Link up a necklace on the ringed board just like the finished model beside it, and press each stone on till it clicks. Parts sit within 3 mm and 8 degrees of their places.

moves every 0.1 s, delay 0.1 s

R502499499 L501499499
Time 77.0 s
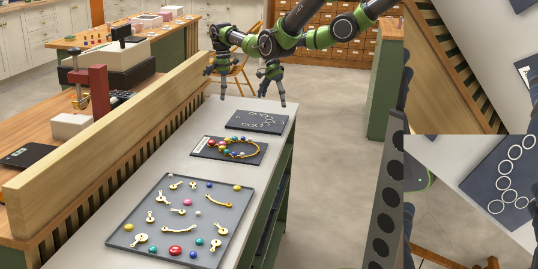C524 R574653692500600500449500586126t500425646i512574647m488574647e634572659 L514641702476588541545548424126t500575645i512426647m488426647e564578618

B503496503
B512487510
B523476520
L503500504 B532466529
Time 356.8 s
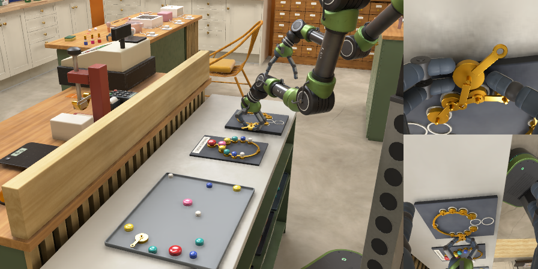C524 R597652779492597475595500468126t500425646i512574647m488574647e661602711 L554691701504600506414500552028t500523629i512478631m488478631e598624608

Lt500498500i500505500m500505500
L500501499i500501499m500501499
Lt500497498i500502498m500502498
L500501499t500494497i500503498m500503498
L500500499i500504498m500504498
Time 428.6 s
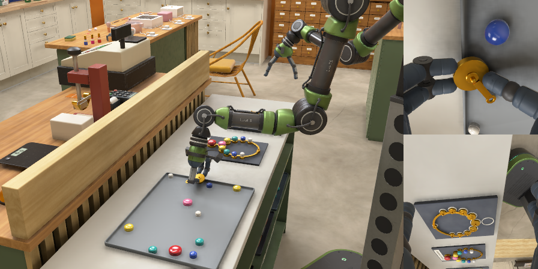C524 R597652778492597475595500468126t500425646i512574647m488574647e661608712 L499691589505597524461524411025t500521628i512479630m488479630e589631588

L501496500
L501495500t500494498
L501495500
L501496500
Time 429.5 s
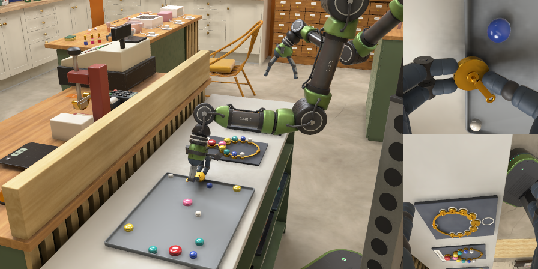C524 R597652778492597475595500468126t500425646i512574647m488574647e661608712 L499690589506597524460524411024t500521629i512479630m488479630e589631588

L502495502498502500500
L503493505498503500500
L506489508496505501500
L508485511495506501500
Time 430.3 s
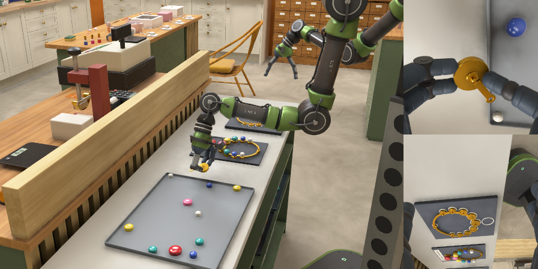C524 R597652778492597475595500468126t500425646i512574647m488574647e661608712 L503682596506599513447514416024t500521629i512479630m488479630e595632589

L520493525496513502500
L520494525496514502500
L519493525497514502500
L520493525497514502500
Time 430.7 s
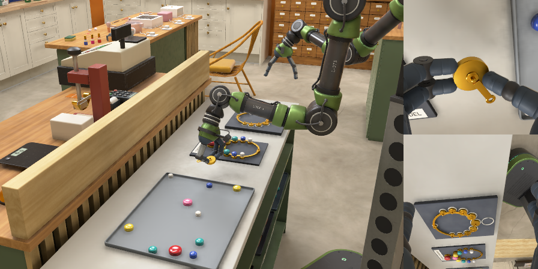C524 R597652778492597475595500468126t500425646i512574647m488574647e661608712 L511680606505600507432508427024t500521628i512479630m488479630e601633588

L520493525497514502500
L521494526497513502500
L522495527498513502500
L523496528498512502500
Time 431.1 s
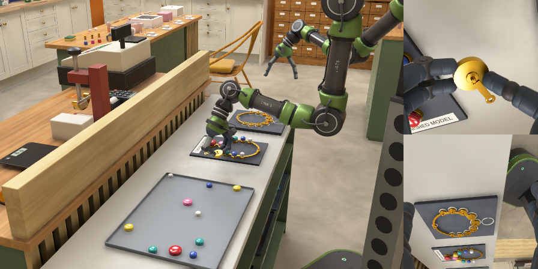C524 R597652779492597475595500468126t500425646i512574647m488574647e661608712 L517678614503600502423504437024t500521628i512479630m488479630e606633587

L524497528499511502500
L524498529499510502500
L524499529500510502500
L524499530500510502500
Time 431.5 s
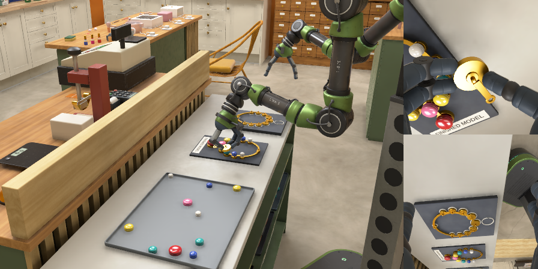C524 R597652779492597475595500468126t500425646i512574647m488574647e661608712 L525677624500600500415500447024t500520628i512479630m488479630e610633584

L525500529500510501500
L525499529499509501500
L524499529499509501500
L524498530500509502500
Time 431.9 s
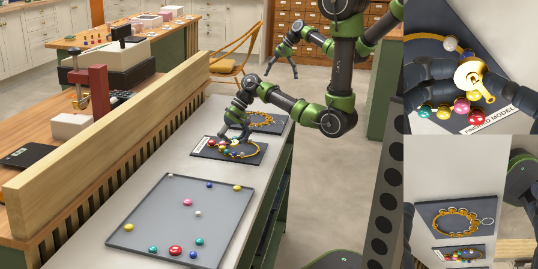C524 R597652779492597475595500468126t500425646i512574647m488574647e661608712 L534677636498600499409498459024t500520628i512479630m488479630e611632582

L524499529500509502500
L525499529500509502500
L525500529500509501500
L525500530500508501500
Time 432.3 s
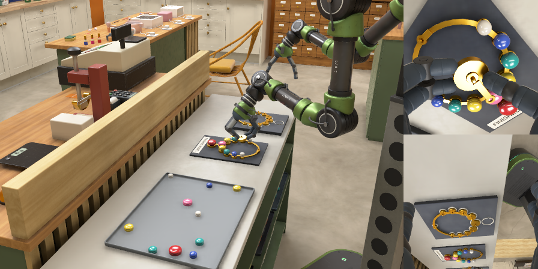C524 R597652779492597475595500468126t500425646i512574647m488574647e661608712 L542677645496600498405495468024t500520628i512479630m488479630e610632581

L525500531500507501500
L525500531500505501500
L525500530500503501500
L525501529500501501500
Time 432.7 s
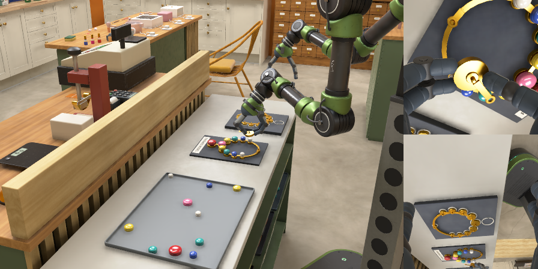C524 R597652779492597475595500468126t500425646i512574647m488574647e661608712 L550678656494600498404493474024t500520628i512479630m488479630e607633584

L524501530500500501500
L524500530500499502500
L523500531
L524500531500499501500
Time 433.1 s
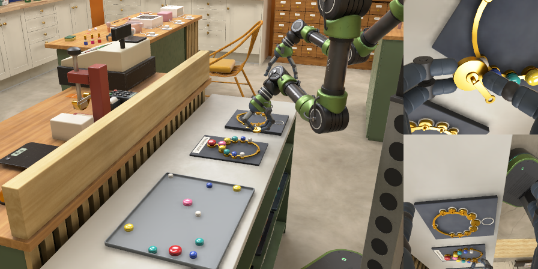C524 R597652779492597475595500468126t500425646i512574647m488574647e661608712 L558678667491600498404491474024t500520628i512479630m488479630e605633590

L523499531500499501500
L524499530
L523499530500499501500
L523500530500499501500
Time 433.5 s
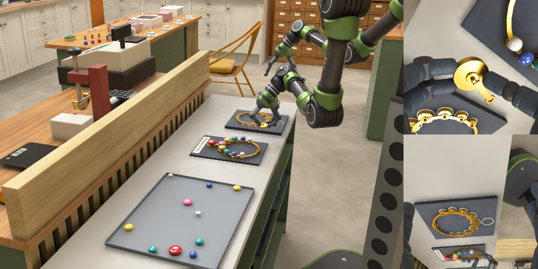C524 R597652779492597475595500468126t500425646i512574647m488574647e661608712 L566678678490599497404490473024t500520628i512479630m488479630e604632599

L522500531500498502500
L522501531499498502500
L520503532499496502500
L519504533500494501500
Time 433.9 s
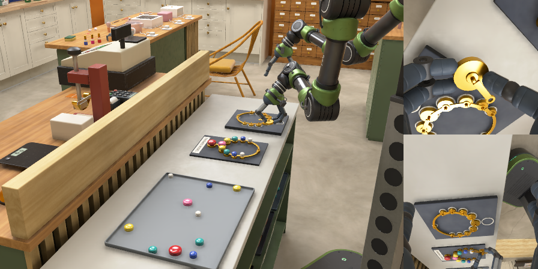C524 R597652779492597475595500468126t500425646i512574647m488574647e661608712 L574679689487599496405487470024t500520628i512479630m488479630e604630610

L518505533500492501500
L517505533500491502500
L517505533500491502500
L517505532500491502500
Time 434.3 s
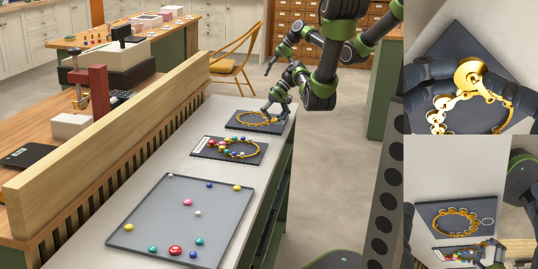C524 R597652779492597475595500468126t500425646i512574647m488574647e661608711 L579681701485599494409484461024t500520628i512479630m488479630e605625625

L517505532499491502500t500493496i500503500m500502500
L517506531499491502500
L515507527499492502500
L512509522500493502500
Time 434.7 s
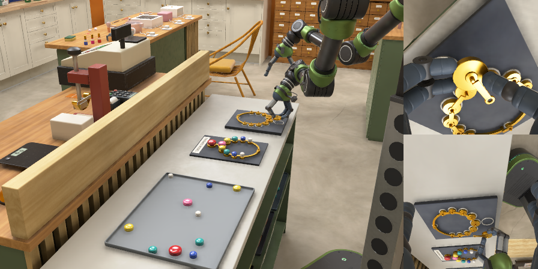C524 R597652779492597475595500468126t500425646i512574647m488574647e661608711 L585683712484598491415481452025t500520628i512478631m488478631e607616641

L508509515500494501500
L505508510500496501500
L502505504
L501503501500499500500
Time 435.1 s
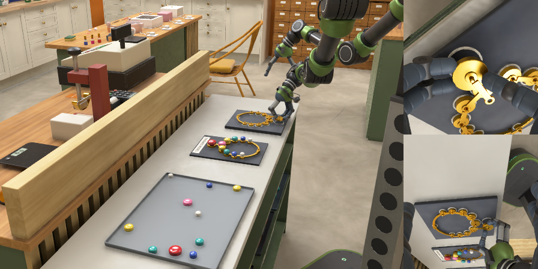C524 R597652779492597475595500468126t500425646i512574647m488574647e661608711 L587687717482598489418479447025t500520628i512478631m488478631e608609650

hold
hold
Lt500494497i500505498m500504499
hold
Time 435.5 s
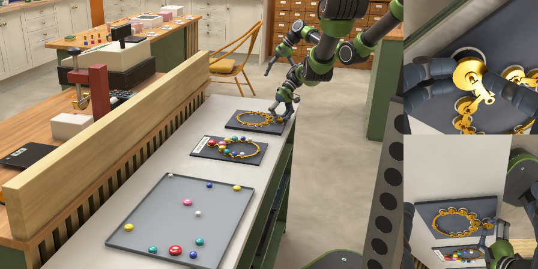C524 R597652779492597475595500468126t500425646i512574647m488574647e661608711 L588687717483598489418479447025t500520628i512478631m488478631e608608650

hold
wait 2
L499499497
hold
hold
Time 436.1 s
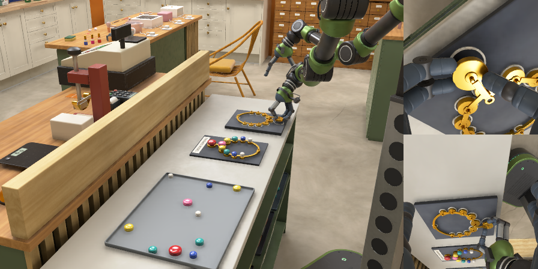C524 R597652779492597475595500468126t500425646i512574647m488574647e661608711 L587687717483598489418480447024t500520628i512478631m488478631e608609650

hold
hold
L500499498501500499500
L500499498502500498500
L500499497503499497500
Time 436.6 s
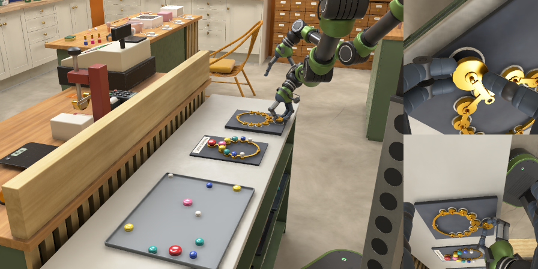C524 R597652779492597475595500468126t500425646i512574647m488574647e661608711 L587687717484598490418481446024t500520628i512478631m488478631e608609649

L500499497503499496500
L500500498
hold
L500500499
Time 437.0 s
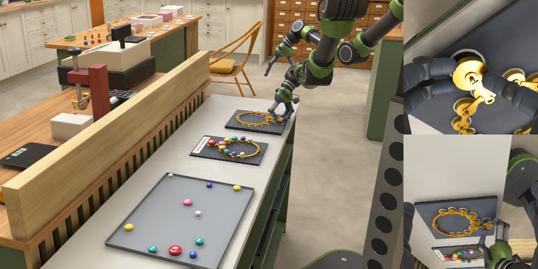C524 R597652779492597475595500468126t500425646i512574647m488574647e661608711 L588687717487599492418485445024t500520628i512478631m488478631e607611647

L500500499
hold
Lt500495498
hold
hold
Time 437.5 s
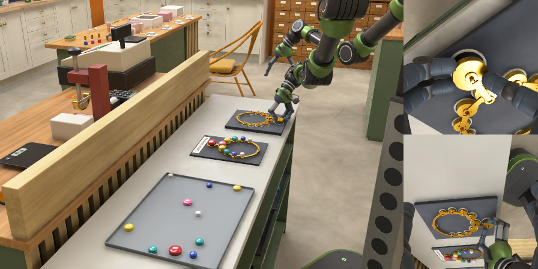C524 R597652779492597475595500468126t500425646i512574647m488574647e661608711 L588688717487599492418485445025t500520628i512478631m488478631e607611647

hold
hold
L500500499
hold
L500500499
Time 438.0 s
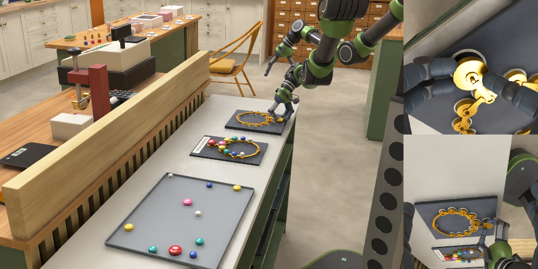C524 R597652779492597475595500468126t500425646i512574647m488574647e661608711 L588688717487599492418485445024t500520628i512479631m488479631e607611647

L500500499
L500501499
hold
L500501498
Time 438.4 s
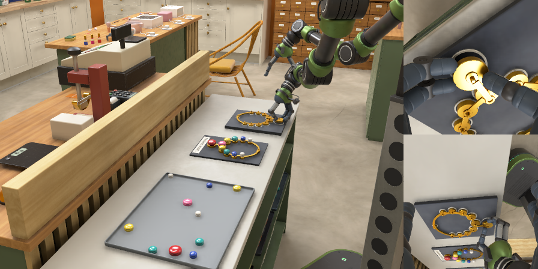C524 R597652779492597475595500468126t500425646i512574647m488574647e661608711 L588688717487599492418485445024t500520628i512478631m488479631e607610648

hold
L500501498
hold
hold
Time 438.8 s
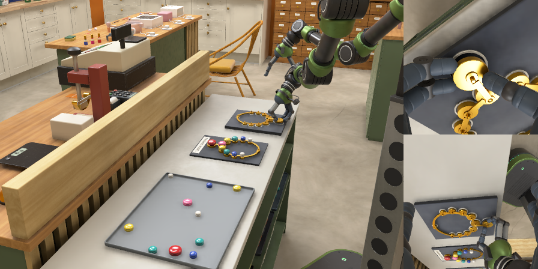C524 R597652779492597475595500468126t500425646i512574647m488574647e661608711 L588689717487599492418485445024t500520628i512479631m488479631e607610648

hold
hold
hold
L500500498
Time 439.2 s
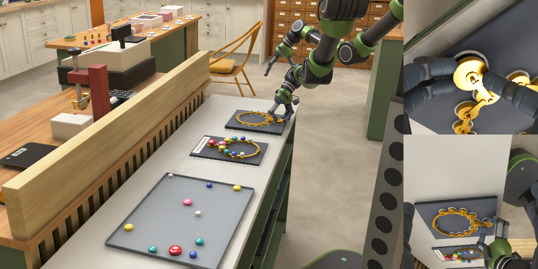C524 R597652779492597475595500468126t500425646i512574647m488574647e661608711 L588689717487599492418485445024t500520628i512479631m488479631e607610648

hold
L500501498
hold
hold
L500500499
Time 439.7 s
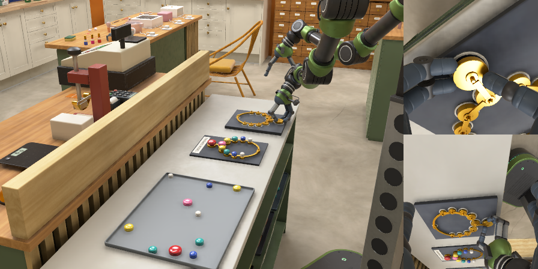C524 R597652779492597475595500468126t500425646i512574647m488574647e661608711 L588690717487599492418485445024t500520628i512479631m488479631e607610648

hold
hold
L500500498
hold
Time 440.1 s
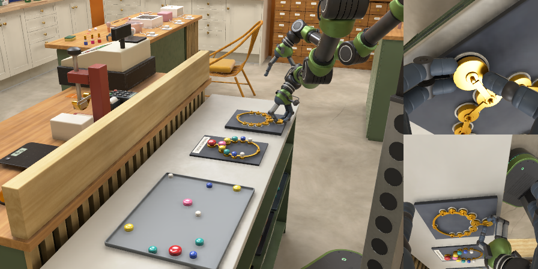C524 R597652779492597475595500468126t500425646i512574647m488574647e661608711 L588690717487599492418485445024t500520628i512479631m488479631e607610648

hold
L499500498
L500499498
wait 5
Lt500495498i500503499m500503499
Lt500498499i500501499m500501499
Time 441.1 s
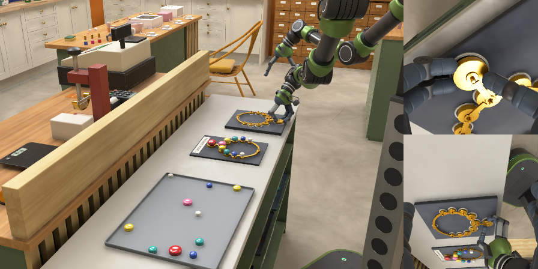C524 R597652779492597475595500468126t500425646i512574647m488574647e661608711 L588690717487599492418485445024t500520628i512479631m488479631e607610648

Lt500501500i500499500m500499500
Lt500502500i500498500m500498500
Lt500502500i500498500m500498500
hold
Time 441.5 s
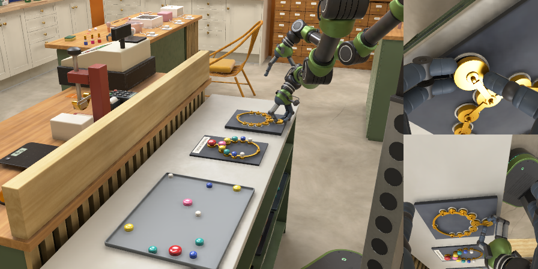C524 R597652779492597475595500468126t500425646i512574647m488574647e661608711 L588690717487599492418485445027t500522629i512478630m488478631e608610648

Lt500502500i500497500m500497500
Lt500503500
Lt500502500
Li500498500m500498500
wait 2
L499498498501500500500m500499501
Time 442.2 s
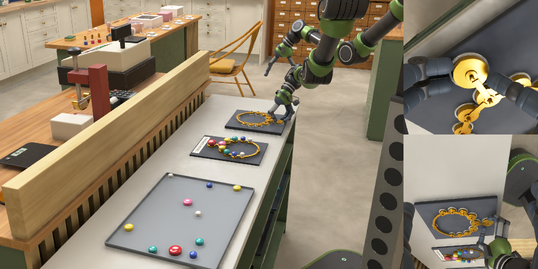C524 R597652779492597475595500468126t500425646i512574647m488574647e661608711 L588690717487599492418485445033t500525629i512474630m488474630e607610648

L499495498i500499501
L499489497501500498500t500501500
L498483495502501497500i500501500
L492480485502504496500t500501501i500501500m500501500
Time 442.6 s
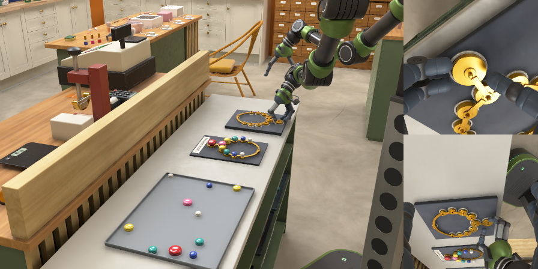C524 R597652779492597475595500468126t500425646i512574647m488574647e661608711 L588687716489599494417487445034t500525629i512474631m488474631e607613645

L485481473502507497500t500501501
L477484459501510497500
L472487450501513497500
L468489443501513497500m500500499
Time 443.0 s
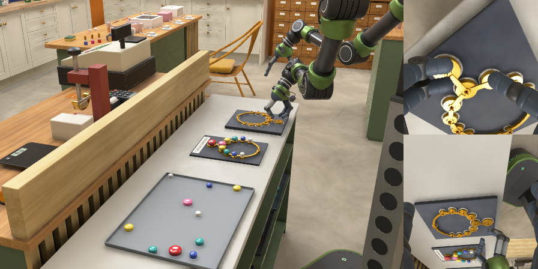C524 R597652779492597475595500468126t500425646i512574647m488574647e661608711 L581681705492600497412492454035t500526630i512474631m488474631e604623628

L466491440501511497500
L463494440
L460496442500503498500
L460497444500500499500
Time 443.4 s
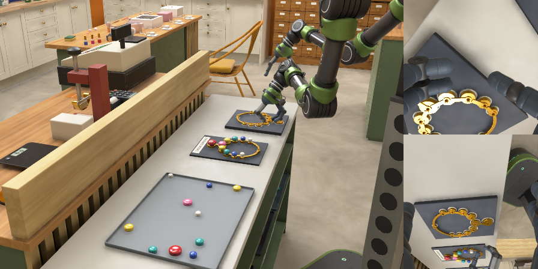C524 R597652779492597475595500468126t500425646i512574647m488574647e661608712 L569679685496600499407496463035t500526630i512474631m488474630e602630607

L461497444500499499500
L461497444
L460496444500499499500
L459496444500498499500
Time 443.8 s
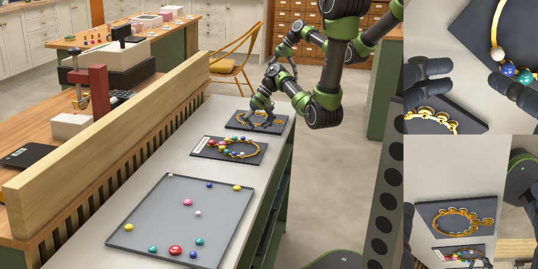C524 R597652779492597475595500468126t500425646i512574647m488574647e661608712 L555678666498600499408497462035t500526630i512474631m488474630e603632593

L458495444
L459496444500498500500
L460496445501499500500
L461496445501498500500
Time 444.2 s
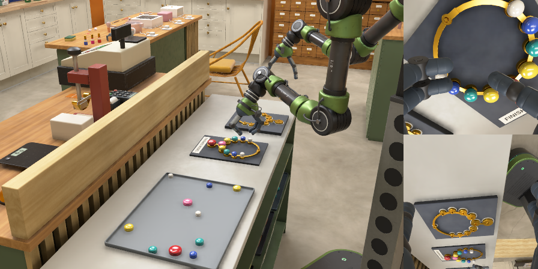C524 R597652779492597475595500468126t500425646i512574647m488574647e661608712 L539676645500600500408500460035t500526630i512474631m488474630e607633585

L461496445500497500500
L461495444499495500500
L461495444499494500500
L461496443500493501500
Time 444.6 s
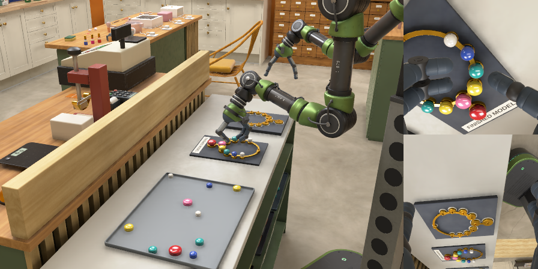C524 R597652779492597475595500468126t500425646i512574647m488574647e661608712 L527675628501600500410501456035t500526630i512474631m488474630e610633583

L461497443500492501500
L461496443500492501500
L460495443499492501500
L459495444499492501500
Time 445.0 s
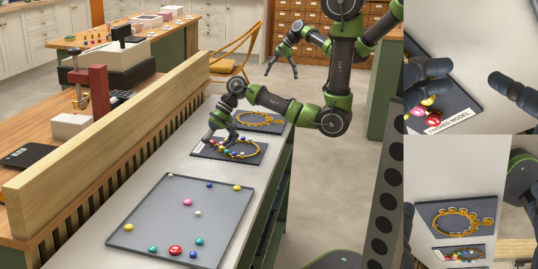C524 R597652779492597475595500468126t500425646i512574647m488574647e661608712 L514674608500600501415501448035t500526630i512474631m488474630e608633586

L458495446499492501500
L459495446499492500500
L459495446499493500500
L460495446499493501500
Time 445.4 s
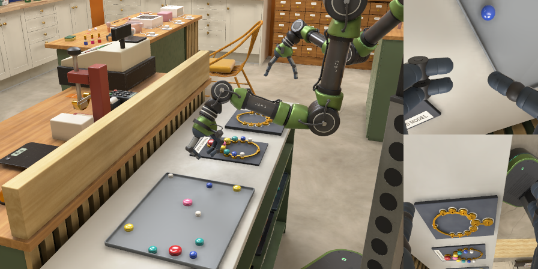C524 R597652779492597475595500468126t500425646i512574647m488574647e661608712 L499672589501600500420501440035t500526630i512474631m488474630e597632588

L460495446499493501500
L460495445500492501500
L460495445500493500500
L460495445500494501500
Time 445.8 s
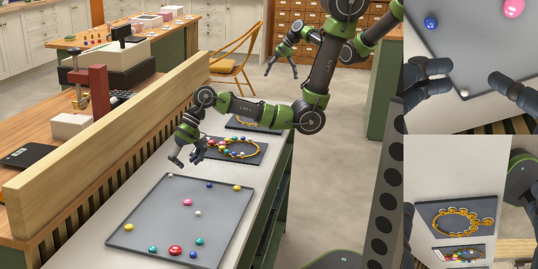C524 R597652778492597475595500468126t500425646i512574647m488574647e661608712 L484671568500600501426501433035t500526630i512474631m488474630e583630586

L461494446499495501500
L461494447499496501500
L461493447499496501500
L461493445499497501500
